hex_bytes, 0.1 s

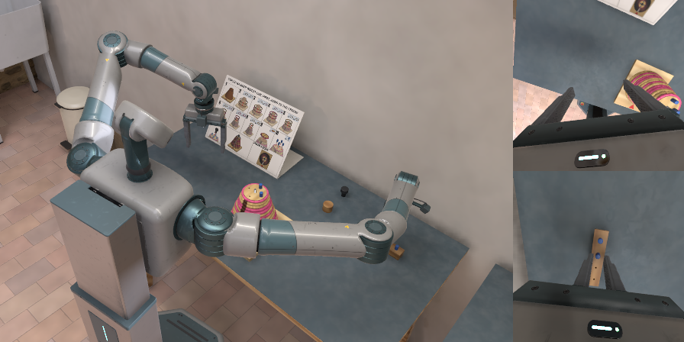R 526 1343 1167, -1 100 0, -67 0 -75, 25. L -143 1161 1424, 0 100 0, 98 0 -21, 120. Base. Camera 1410, 3 67 74, 100 -4 0

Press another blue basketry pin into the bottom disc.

7F97F8839800800800CD580080080080080080010F800800800
